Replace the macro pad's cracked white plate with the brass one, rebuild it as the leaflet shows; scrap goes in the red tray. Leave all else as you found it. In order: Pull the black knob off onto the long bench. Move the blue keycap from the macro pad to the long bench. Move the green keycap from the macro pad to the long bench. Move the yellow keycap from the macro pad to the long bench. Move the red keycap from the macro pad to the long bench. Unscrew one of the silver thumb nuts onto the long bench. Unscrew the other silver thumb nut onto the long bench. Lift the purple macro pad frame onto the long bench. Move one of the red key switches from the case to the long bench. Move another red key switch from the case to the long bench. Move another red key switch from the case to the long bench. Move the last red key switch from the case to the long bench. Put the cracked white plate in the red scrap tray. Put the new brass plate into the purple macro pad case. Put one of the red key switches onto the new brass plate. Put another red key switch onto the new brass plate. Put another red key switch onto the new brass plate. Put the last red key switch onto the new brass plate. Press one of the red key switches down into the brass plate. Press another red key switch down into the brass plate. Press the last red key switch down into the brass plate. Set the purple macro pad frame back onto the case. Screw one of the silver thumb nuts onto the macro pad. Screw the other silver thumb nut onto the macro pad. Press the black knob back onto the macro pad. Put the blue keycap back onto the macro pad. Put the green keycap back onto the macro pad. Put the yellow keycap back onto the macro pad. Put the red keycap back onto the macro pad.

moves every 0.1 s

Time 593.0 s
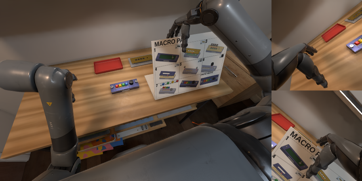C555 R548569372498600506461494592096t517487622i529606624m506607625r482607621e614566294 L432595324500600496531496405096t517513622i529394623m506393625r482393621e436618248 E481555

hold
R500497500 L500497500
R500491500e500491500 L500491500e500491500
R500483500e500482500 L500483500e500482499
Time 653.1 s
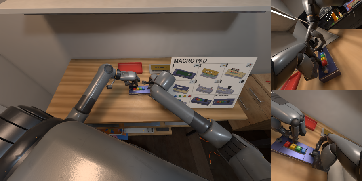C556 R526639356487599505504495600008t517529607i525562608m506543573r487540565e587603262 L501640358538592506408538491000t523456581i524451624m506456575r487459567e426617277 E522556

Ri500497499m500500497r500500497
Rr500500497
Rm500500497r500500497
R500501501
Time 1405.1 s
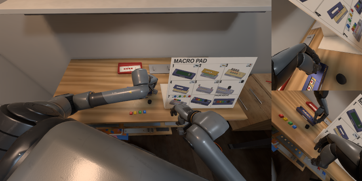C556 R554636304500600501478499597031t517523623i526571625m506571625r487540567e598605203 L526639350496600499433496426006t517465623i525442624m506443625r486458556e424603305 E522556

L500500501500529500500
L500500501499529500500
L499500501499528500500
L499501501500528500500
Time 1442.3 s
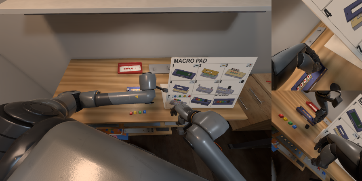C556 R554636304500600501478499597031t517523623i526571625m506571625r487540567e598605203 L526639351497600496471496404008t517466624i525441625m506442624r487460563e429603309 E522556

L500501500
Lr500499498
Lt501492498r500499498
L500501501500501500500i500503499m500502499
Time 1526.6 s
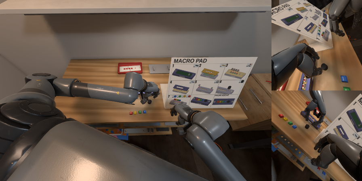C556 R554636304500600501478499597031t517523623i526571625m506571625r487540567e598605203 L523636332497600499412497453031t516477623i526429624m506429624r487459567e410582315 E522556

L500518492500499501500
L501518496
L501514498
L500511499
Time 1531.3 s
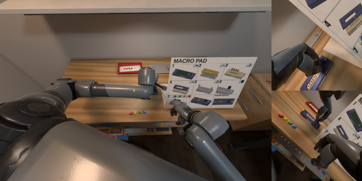C556 R554636304500600501478499597031t517523623i526571625m506571625r487540567e598605203 L528635352497600497458496409018t516470623i525437624m506435624r486458556e426592317 E522556

hold
L500500500
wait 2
L500500500500500501500
L500500499501500503500
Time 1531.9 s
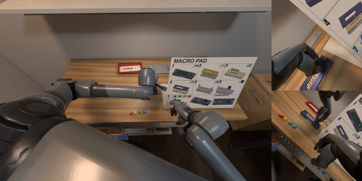C556 R554636304500600501478499597031t517523623i526571625m506571625r487540567e598605203 L528635352496600497458496409018t516470623i525437624m506435624r486458556e426593317 E522556

L501500499501500504500
L501501499501500504500
L501501499500500503500
hold
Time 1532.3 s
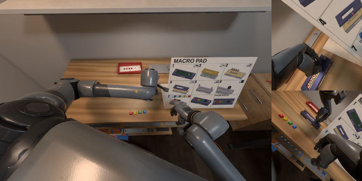C556 R554636304500600501478499597031t517523623i526571625m506571625r487540567e598605203 L528636352491600498459494409018t516470623i525437624m506435624r486458556e428593318 E522556

L500501500
hold
L500502500
hold
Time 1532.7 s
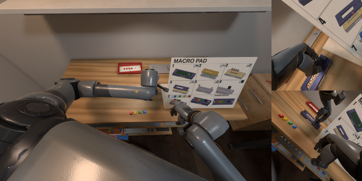C556 R554636304500600501478499597031t517523623i526571625m506571625r487540567e598605203 L528636352491600498459494409017t516470623i525437624m506436624r486458556e429593318 E522556

L500502500t502492498i500502500
L500502500i500503500m500504499
L500502500
L500502500t500494499i500505499
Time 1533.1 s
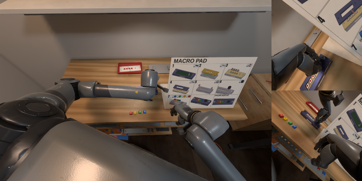C556 R554636304500600501478499597031t517523623i526571625m506571625r487540567e598605203 L528637352491600498459494409015t517468623i525437624m506437624r486458556e429593318 E522556

L500502500
L500502499
L499502499t500492498m500504499
L499502500
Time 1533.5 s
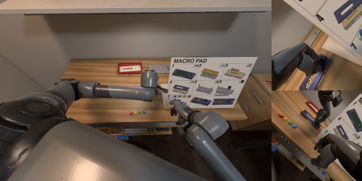C556 R554636304500600501478499597031t517523623i526571625m506571625r487540567e598605203 L528638352491600498459495409015t517469623i525438624m506437624r486458556e429593318 E522556

hold
L500501500
hold
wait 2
L500502499
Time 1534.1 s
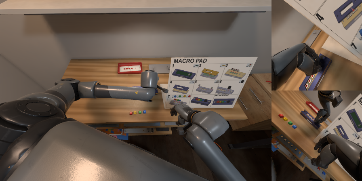C556 R554636304500600501478499597031t517523623i526571625m506571625r487540567e598605203 L528638352491600498459495409015t516469623i525438624m506437624r486458556e429593318 E522556

L500503499
hold
L500503500
L500504500
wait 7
L500501499
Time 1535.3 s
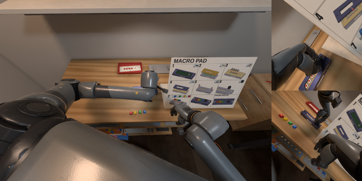C556 R554636304500600501478499597031t517523623i526571625m506571625r487540567e598605203 L528638352491600498459495409014t516468623i525438624m506437624r486458556e429594318 E522556

L500500499
L500498500
L500497500
L500496500
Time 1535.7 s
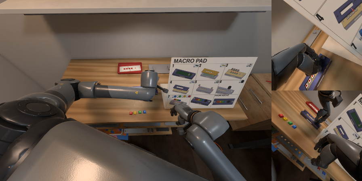C556 R554636303500600501478499597031t517523623i526571625m506571625r487540567e598605203 L528638352491600498459494409015t516468623i525438624m506436625r486458556e429593318 E522556

hold
hold
L500498500
hold
hold
L500499499
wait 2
L500499500
Lt501495499m500504499
Lt500498500i500501500m500501500
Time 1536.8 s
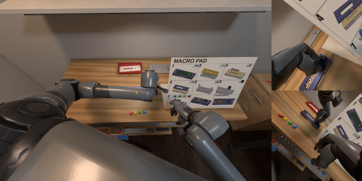C556 R554636303500600501478499597031t517523623i526571625m506571625r487540567e598605203 L528638352491600498459494409015t516469623i525438624m506437625r486458556e429593318 E522556

Lt500501500i500499500m500499500
Lt500501500i500498500m500498500
Lt500502500i500498500m500498500
Lt500502500i500497500m500497500
Lt500504500i500496500m500496500
Li500496500r500501503
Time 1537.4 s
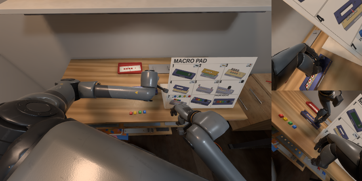C556 R554636304500600501478499597031t517523623i526571625m506571625r487540567e598605203 L528638352491600498459495409022t516472624i525434625m506433625r486458556e429593318 E522556

Lr500502506
Li500498500r500502508
Lt501501500r500501506
Lr500500504
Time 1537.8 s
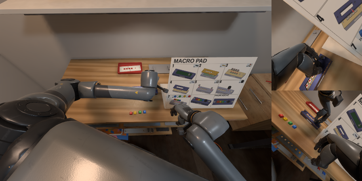C556 R554636304500600501478499597031t517523623i526571625m506571625r487540567e598605203 L528638352491600498459494409027t516475623i526431625m506431625r487460564e429593318 E522556

Lr500500503
hold
hold
L500497500
L500494500
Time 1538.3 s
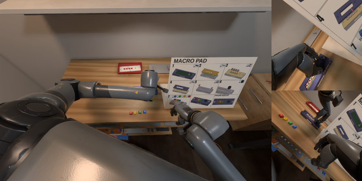C556 R554636304500600501478499597031t517523623i526571625m506571625r487540567e598605203 L528638352491600498459494409028t517475623i526431625m506431625r487460567e429593318 E522556

L499489501
L499487500500501500500
L499489500501505498500
L499492501502509497500
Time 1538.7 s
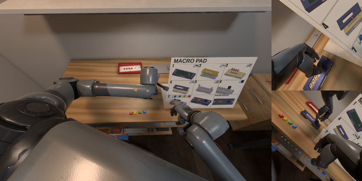C556 R554636304500600501478499597031t517523623i526571625m506571625r487540567e598605203 L528633352491600498457495410028t517475623i526431625m506431625r487460567e427592319 E522556

L498495500503512495500
L498497500503515494500
L498498500503516494500
L499498501503516493500
